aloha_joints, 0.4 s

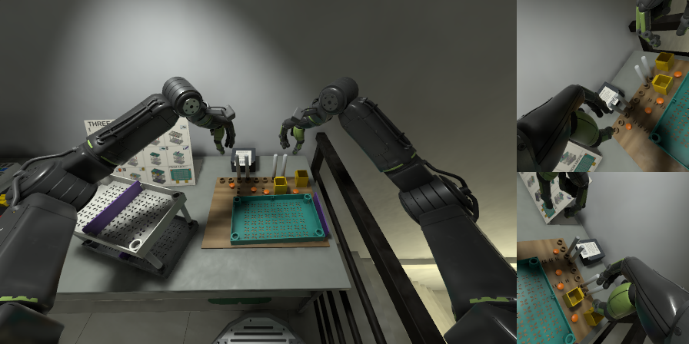R joints 74 28 -49 87 63 -85 12, 583 -107 260, 0 0 -100, 82 57 0, 26, tips 15 26 124, 24 67 125, 7 68 125, -10 40 66, -22 39 59. L joints 83 33 -64 90 65 -79 29, 585 110 261, 0 0 -100, -92 39 0, 24, tips 15 -27 124, 24 -66 126, 6 -66 125, -10 -40 66, -21 -39 60. Torso joints 380. Base. Head 0 43. Camera 106 0 595, 73 0 -68, 0 -100 0
[1.443, 0.569, -1.120, 1.563, 1.129, -1.382, 0.509, 0.25, 0.015, -0.027, 0.124, 0.024, -0.066, 0.126, 0.006, -0.066, 0.125, -0.010, -0.040, 0.066, -0.021, -0.039, 0.060, 1.288, 0.494, -0.857, 1.519, 1.098, -1.478, 0.207, 0.27, 0.015, 0.026, 0.124, 0.024, 0.067, 0.125, 0.007, 0.068, 0.125, -0.010, 0.040, 0.066, -0.022, 0.039, 0.059, 0.380, 0.000, 0.000, 0.000, 0.000, 0.749]

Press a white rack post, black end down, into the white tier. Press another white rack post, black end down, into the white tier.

[1.416, 0.453, -1.144, 1.327, 1.087, -1.283, 0.409, 0.37, 0.015, -0.022, 0.124, 0.024, -0.072, 0.125, 0.006, -0.072, 0.125, -0.010, -0.040, 0.066, -0.021, -0.039, 0.060, 1.304, 0.364, -0.894, 1.259, 1.050, -1.368, 0.093, 0.37, 0.015, 0.022, 0.124, 0.024, 0.072, 0.125, 0.006, 0.072, 0.125, -0.010, 0.040, 0.066, -0.021, 0.039, 0.059, 0.380, 0.000, 0.000, 0.000, 0.002, 0.749]
